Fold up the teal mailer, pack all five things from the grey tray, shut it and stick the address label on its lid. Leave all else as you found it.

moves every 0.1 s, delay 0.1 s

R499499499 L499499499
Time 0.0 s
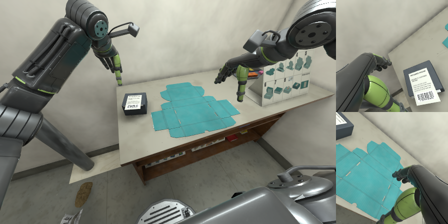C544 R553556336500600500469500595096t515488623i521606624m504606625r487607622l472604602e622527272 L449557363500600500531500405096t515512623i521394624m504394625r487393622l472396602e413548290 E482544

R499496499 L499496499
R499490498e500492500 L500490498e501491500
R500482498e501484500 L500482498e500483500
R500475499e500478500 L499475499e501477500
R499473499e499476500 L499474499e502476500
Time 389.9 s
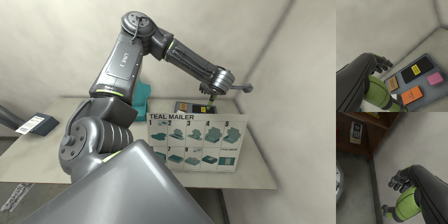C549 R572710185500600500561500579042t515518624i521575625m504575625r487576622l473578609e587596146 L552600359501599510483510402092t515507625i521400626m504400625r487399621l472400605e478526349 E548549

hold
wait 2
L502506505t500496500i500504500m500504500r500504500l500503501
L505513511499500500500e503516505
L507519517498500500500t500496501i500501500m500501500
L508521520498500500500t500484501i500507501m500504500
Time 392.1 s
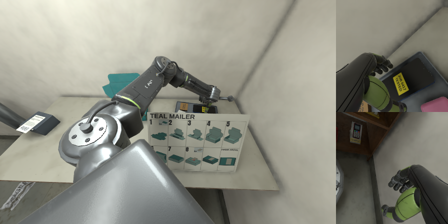C549 R572709185500600500561500579042t515518624i521575625m504575625r487576622l473578609e587595145 L565643387501600502482502402083t515502624i521404625m504404625r487403621l473407608e494557350 E549549

hold
hold
hold
L499501500
L500504500
L500505499
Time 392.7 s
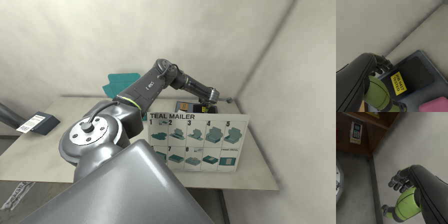C549 R572710185500600500561500579042t515518624i521575625m504575625r487576622l473578609e587595145 L565645387501600502482503402083t515502624i521404625m504404625r487403621l473407608e495559350 E549549

L499505499
L499504500
L500504500
L500504499
L500505499
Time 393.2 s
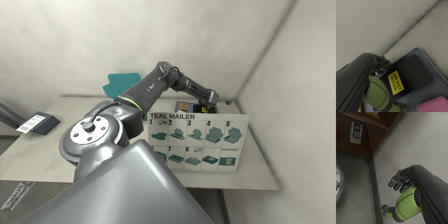C549 R572709185500600500561500579042t515518624i521575625m504575625r487576622l473578609e587595145 L565649387501600502482502402083t515502624i521404625m504404625r487403621l473407608e496561349 E549549

L499505499
hold
L499499500
hold
hold
hold
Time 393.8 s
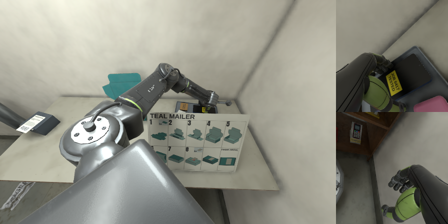C549 R572710185500600500561500579042t515518624i521575625m504575625r487576622l473578609e587595146 L566650387501600502482502402083t515502624i521404625m504404625r487403621l473407608e496562349 E549549

hold
hold
L498499499m501499500
L498499498499500501500
L498500497
L498499496499500500500
L498499497499500500500m499501500
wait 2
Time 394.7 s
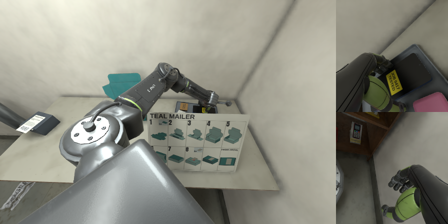C549 R572709185500600500561500579042t515518624i521575625m504575625r487576622l473578609e587595145 L565650386500600501482501402084t515502624i521403625m504403625r487403621l473407608e496562349 E549549

Lm500501500
Lt500494500i500506500m500505500r500506500l500506502
hold
Lt500495500i500506500m500505500r500506500l499506501
Lt500495500i500506500m500505500r500506500l499501499
Lt500495500i500501500m500505500r500506500l499499499
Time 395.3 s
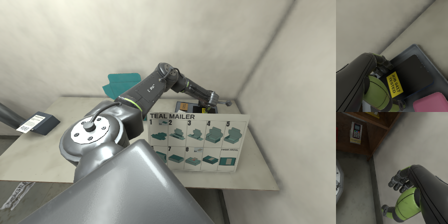C549 R572709185500600500561500579042t515518624i521575625m504575625r487576622l473578609e587595145 L565650386500600501482501402073t515497624i521409625m504408625r487410621l473416611e496562349 E549549

Lt500499500m500505500r500501500l499497498
Lt500498500i500502500m500501500l499497498
Lt500485500i500509500m500503500r500502500l499496498
Lt501473498i500515500m500506500r500504500l499496498
Lt501465495i500518499m500509499r500505500l499496498
Ll499497498
Lt501466495i499520499m500511499r501506500l499498498
hold
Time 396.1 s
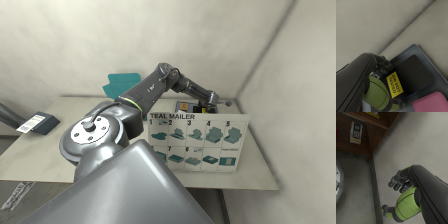C549 R572710185500600500561500579042t515518624i521575625m504575625r487576622l473578609e587595146 L565650386500600501482501402068t516494624i521411625m504410625r487411621l473417611e496562349 E549549

hold
L499497500
L499494499
L499490499
L498487499
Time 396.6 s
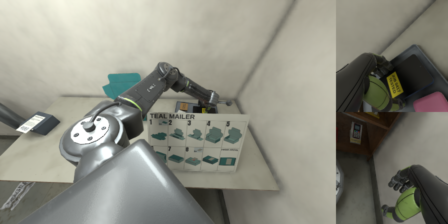C549 R572709185500600500561500579042t515518624i521575625m504575625r487576622l473578609e587595145 L565649385500600501482500402068t516494624i521411625m503411625r488413621l472416609e495561349 E549549

L498485500
L499486500i500521499r499503500
hold
L499497499
hold
